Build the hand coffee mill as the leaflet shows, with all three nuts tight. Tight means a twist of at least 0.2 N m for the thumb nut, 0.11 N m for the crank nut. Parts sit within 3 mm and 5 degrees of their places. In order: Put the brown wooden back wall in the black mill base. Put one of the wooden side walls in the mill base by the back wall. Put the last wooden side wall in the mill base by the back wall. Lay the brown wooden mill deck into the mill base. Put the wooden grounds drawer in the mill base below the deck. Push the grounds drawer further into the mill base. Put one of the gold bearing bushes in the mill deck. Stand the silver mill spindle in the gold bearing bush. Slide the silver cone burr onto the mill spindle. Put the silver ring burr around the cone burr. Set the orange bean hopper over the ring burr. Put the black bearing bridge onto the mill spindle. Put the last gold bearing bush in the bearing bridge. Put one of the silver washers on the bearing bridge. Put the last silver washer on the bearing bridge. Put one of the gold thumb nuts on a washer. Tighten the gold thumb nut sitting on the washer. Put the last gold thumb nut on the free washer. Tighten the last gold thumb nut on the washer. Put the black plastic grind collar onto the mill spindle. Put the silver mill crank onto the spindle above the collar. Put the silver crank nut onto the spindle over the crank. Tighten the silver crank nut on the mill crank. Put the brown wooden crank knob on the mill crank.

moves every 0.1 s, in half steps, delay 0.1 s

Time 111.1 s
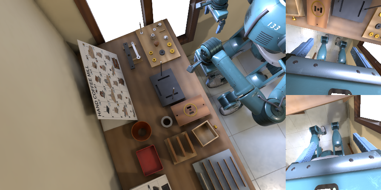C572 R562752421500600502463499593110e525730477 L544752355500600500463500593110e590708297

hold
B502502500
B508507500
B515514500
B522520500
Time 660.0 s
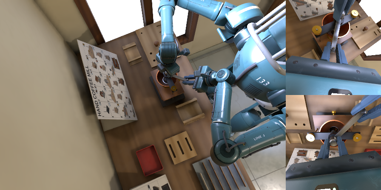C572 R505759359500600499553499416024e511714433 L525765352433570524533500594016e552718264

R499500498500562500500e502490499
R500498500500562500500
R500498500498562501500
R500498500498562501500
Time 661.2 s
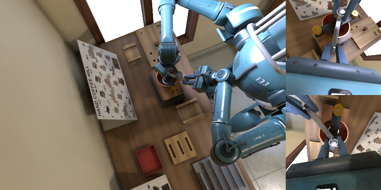C572 R505759359498600500425499433023e511711433 L524765352433570524533500594016e552718264

R501500502500534500500
R501500502500518500500
hold
hold
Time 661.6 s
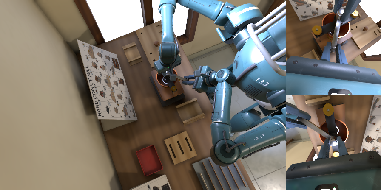C572 R505759359498600500410498456024e512711434 L524765352433570524533500594016e552718264

R501500502502500499515
R501500502502500499510
hold
hold
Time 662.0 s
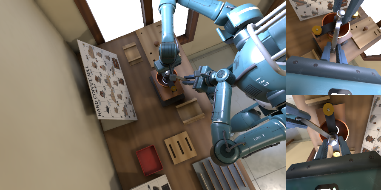C572 R505759359498600500410499456033e512711434 L524765352433570524533500594016e552718264

R499500498499498498500
R499500498499484498500
R500500500500466500500
R500498500500440500500
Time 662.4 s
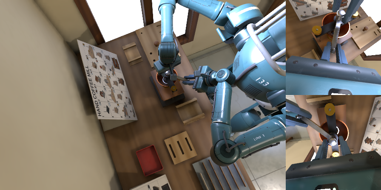C572 R505759359499600500414499449034e511711434 L524765352433570524533500594016e552718264

R500498500500418500500
R498500501500406500500
R500500500500404500500e498502501
R500500500498406501500
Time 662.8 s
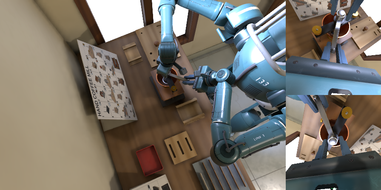C572 R505759359499600499460499408034e511713434 L524765352433570524533500594016e552718264

R500502500498404501500
R500502500500404500500
R500498500500404500500
R500500500500404500500
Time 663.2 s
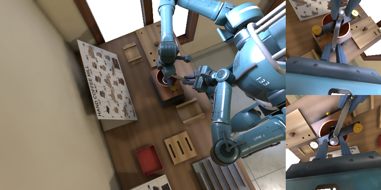C572 R505759359500600498531499405034e511714434 L524765352433570524533500594016e552718264

R500500500500404500500
R500500500500404500500e500500500
R500500500500406500500e501498502
R500500500500406500500
